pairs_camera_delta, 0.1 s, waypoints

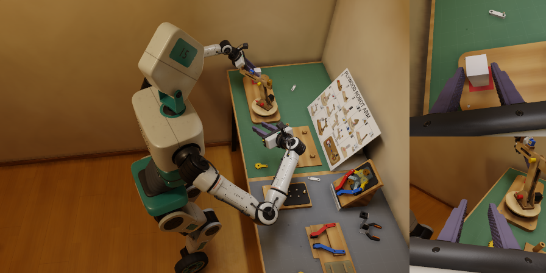R 253 -45 1601, -43 -33 84, 86 -42 28, 40. L 293 -368 1988, 70 40 59, 9 77 -63, 50. Base. Camera 1407, -5 -63 -77

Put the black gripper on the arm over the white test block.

R: position x=+29 y=+7 z=-12 rotation rx=-4.2 ry=+3.6 rz=+6.3 | L: position x=-13 y=-8 z=-11 rotation rx=+0.5 ry=+0.1 rz=-0.2 | base forward=+0 left=+0 turn_left=+0.0
